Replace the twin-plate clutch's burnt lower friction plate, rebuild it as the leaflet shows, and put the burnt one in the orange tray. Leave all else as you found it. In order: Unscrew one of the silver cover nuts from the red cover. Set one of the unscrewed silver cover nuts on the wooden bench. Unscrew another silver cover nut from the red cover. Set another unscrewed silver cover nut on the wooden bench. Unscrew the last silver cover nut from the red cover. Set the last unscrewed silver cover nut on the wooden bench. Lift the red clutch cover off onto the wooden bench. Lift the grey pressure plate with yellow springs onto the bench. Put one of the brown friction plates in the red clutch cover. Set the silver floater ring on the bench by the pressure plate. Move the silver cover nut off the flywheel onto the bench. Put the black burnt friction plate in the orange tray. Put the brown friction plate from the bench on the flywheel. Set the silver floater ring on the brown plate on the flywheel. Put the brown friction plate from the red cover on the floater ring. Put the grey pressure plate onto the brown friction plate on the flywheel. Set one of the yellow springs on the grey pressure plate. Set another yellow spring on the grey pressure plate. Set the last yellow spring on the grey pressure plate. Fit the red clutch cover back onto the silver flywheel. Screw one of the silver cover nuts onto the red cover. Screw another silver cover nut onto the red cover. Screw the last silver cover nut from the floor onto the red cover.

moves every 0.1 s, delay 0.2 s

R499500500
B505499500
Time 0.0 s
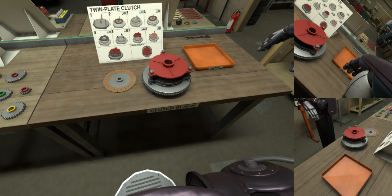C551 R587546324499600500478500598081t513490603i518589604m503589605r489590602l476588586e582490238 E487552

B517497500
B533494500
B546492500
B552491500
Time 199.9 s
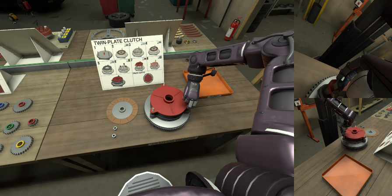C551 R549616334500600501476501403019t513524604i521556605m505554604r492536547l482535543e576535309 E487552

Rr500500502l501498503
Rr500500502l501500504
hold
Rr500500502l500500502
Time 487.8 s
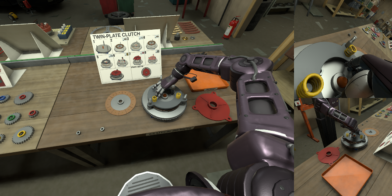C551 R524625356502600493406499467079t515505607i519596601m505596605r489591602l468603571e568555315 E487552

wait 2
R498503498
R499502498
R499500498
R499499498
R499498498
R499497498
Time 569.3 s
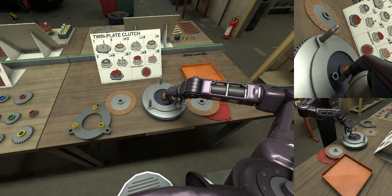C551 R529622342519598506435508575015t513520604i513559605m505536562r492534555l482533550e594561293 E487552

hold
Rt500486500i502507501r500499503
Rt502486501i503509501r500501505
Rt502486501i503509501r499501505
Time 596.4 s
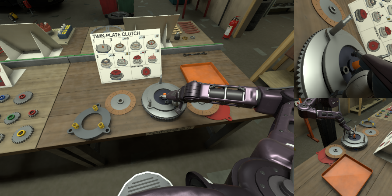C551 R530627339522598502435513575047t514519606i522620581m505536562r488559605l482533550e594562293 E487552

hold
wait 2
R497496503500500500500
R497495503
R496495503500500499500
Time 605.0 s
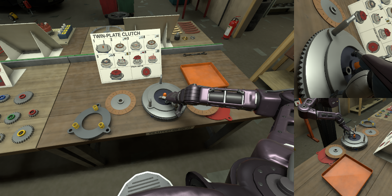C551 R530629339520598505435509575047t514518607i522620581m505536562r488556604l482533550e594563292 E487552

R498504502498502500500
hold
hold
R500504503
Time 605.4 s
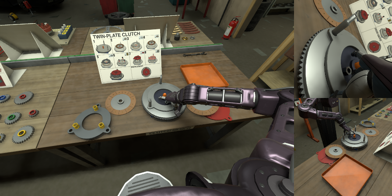C551 R530630340521598504435511575048t514518607i522620581m505536562r488556604l482533550e593563294 E487552

R502504505
R503504506
R504504507
hold
hold
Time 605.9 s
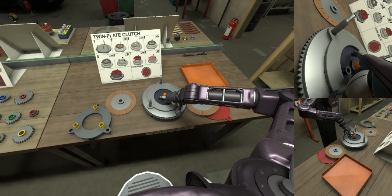C551 R531630340521598503434512575048t515518607i522620581m505536562r489555603l482533550e594563294 E487552

R501504505
R500504504
hold
R500504503
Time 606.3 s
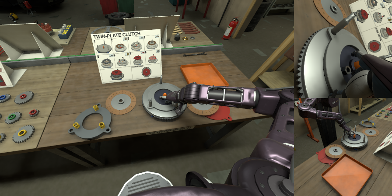C551 R531630341521598503434512574048t516518607i522620581m505536562r489555603l482533550e594563294 E487552

hold
R500504504
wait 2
Rt499496499r500499500
Rt499483497
Rt500484497
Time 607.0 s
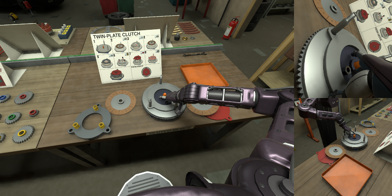C551 R531630341521598503434512575050t516516607i522620581m505536562r489555603l482533550e594563294 E487552

R501503501t501489498r500501501
Rt500496499
Rt499498500
hold
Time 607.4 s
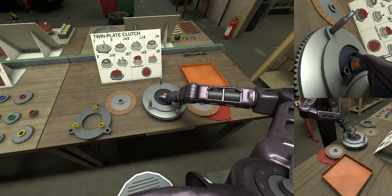C551 R531630341521598503435512575064t517501604i522620581m505536562r489553602l482533550e594563293 E487552

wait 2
R502502498500500500500
R504502498
R505502497500501501500
R505502496500501501500
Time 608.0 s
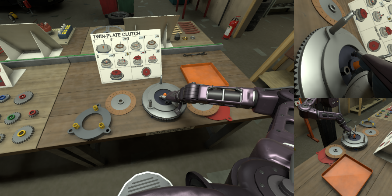C551 R531630341521598504435511575066t515500604i522620581m505536562r489553603l482533550e594563293 E487552

R504503496
R503503496500500500500
hold
hold
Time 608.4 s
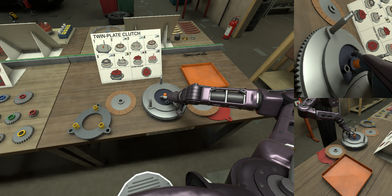C551 R532629340520598505435509575066t515500604i522620581m505536562r489558604l482533550e596563291 E487552

hold
Rt501516500
Rt502528501
Rt503534497
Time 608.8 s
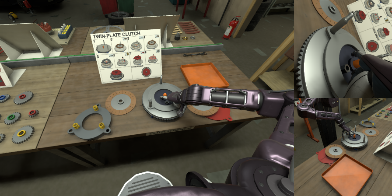C551 R532629339519598506434509575065t515501604i522620581m505536562r489559604l482533550e596563291 E487552

Rt504536490
Rt505541480
Rt504537481r500492499
Rt503533483r500489498
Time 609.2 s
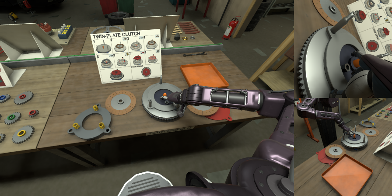C551 R532629339519598506434509575042t517524605i522620581m505536562r489563604l482533550e596562291 E487552

Rt502530485r500486498
Rr501485498
R498504503499502500500
hold
hold
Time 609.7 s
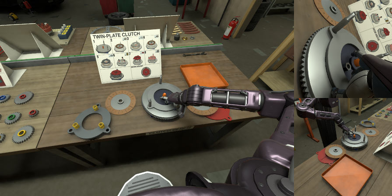C551 R532629339520598506434509575039t518527604i522620581m505536562r488565604l482533550e596563291 E487552

R498500503
R498497503
R498494503497501499500
R498492503497501498500
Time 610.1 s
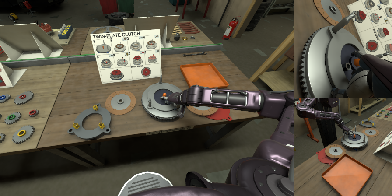C551 R532629339520598506434509575039t518527604i522620581m505536562r488566604l482533550e596562291 E487552

R497490503497501497500
R497489503497501497500r501483497
R496489503497501497500t501528486
R496490503497501497500
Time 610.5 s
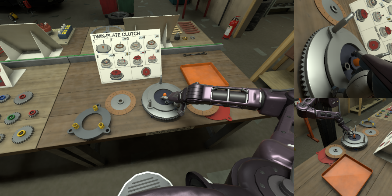C551 R533628338522597502435513574037t519529604i522620581m505536562r489567605l482533550e595561291 E487552

R496491504498502498500r501482497
R497492504499502499500
hold
R497495504500501499500
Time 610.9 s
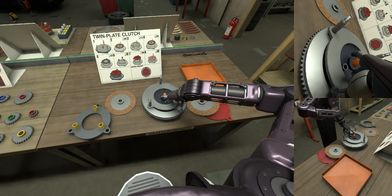C551 R532625338526597497436520574037t519529604i522620581m505536562r489568605l482533550e594560293 E487552

hold
hold
hold
hold
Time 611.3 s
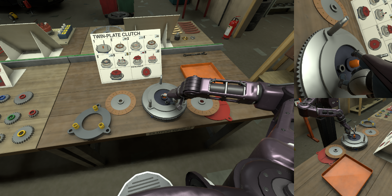C551 R532624339527596497436520574013t520554592i522620581m505537562r490550602l482533550e594560294 E487552

hold
R499500498
hold
R500500499
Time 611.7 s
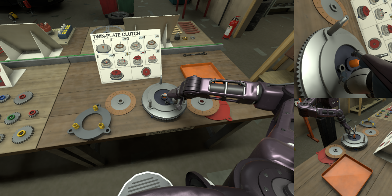C551 R532624339527596496436520574009t520557590i522620581m505536562r490550602l482533550e593560294 E487552

hold
hold
hold
Rt497493506m500497504r500498500
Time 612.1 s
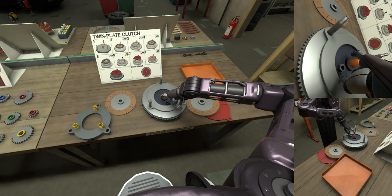C551 R532624339527596496436520574009t520557590i522620581m505536562r490550602l482533550e594560294 E487552

Rt493472513m499501508
Rt495469513m499503509
Rt497463510m500503509
Rt498458503m500501507
Rt499467500m500500506
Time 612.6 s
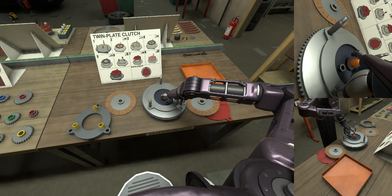C551 R532624339527596496436520574041t514526604i522620581m504538572r490548602l482533550e594560294 E487552

Rt499478497m500500506
Rt499490497m500500506
Rm500500505
Rm500500505
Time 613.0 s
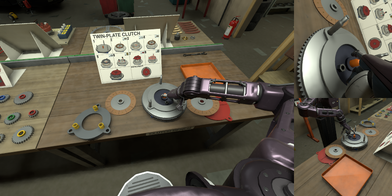C551 R532624339527596496436520574074t513492604i522620581m505538581r490548602l482533550e594560294 E487552

Rm500500505
Rt500499500m500501505
Rm500501506
Rm500502506
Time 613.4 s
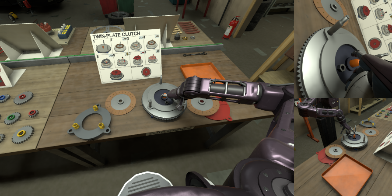C551 R532624339527596496436520574077t512490603i522620581m504538587r490548602l482533550e594560294 E487552

Rm500502505
R499499500m499503505
Rm499503505
Rm500503505
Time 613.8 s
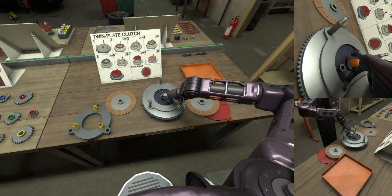C551 R532624339527596496436520574079t512489603i522620581m504541595r490548602l482533550e594560294 E487552

Rm500503505
Rm500503505
Rm500503504
R498500500500500503500m500503504
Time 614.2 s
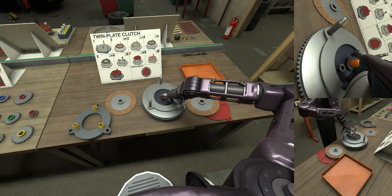C551 R532624339527596496436520574081t512489603i522620581m504545602r490548602l482533550e594560294 E487552

R497499503501500508500
R497498504501501512500
R497498504502501513500
R496499503502501513500
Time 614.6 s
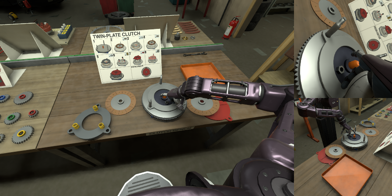C551 R531624340520598497435515575081t512489603i522620581m504548606r490548602l482533550e594560293 E487552

R497499504501501513500
R497501504501501513500
R498506503500500513500
R499507502500500510500
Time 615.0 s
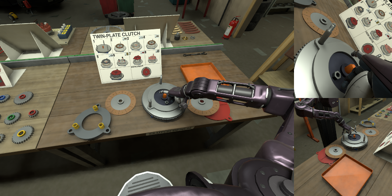C551 R530623342501600499435502576081t512489603i522620581m504548606r490548602l482533550e597560289 E487552

hold
hold
hold
R498503499499500501500
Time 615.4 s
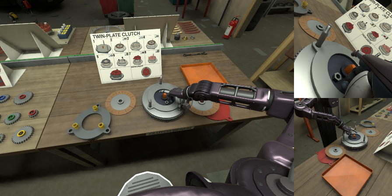C551 R529625342490600499435494576081t512489603i522620581m504548606r490548602l482533550e598561287 E487552

R498506500499500502500
R498507500499500502500
R499506499
hold
hold
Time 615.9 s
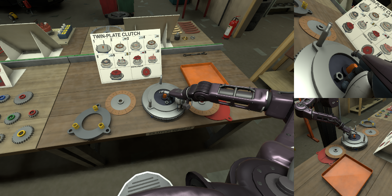C551 R529628343488599498435494576081t512489603i522620581m504548606r490548602l482533550e598562287 E487552

Rm499500499
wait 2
R500501499
R501502497
R502501496m501500501
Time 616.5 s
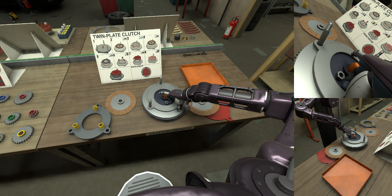C551 R529628342488599498435494576081t512489603i522620581m503548605r490548602l482533550e598562287 E487552

R503501495
R503501495m501500502
R504502494
Rr499497499
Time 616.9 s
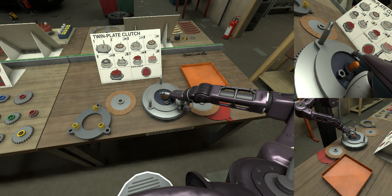C551 R530628341488599498435494576081t512489603i522620581m504548605r490549603l482533550e599561286 E487552

Rm500497499r500495497
Rm500494497r500492496
Rm500492496r501489495
Rm500490495r502487494
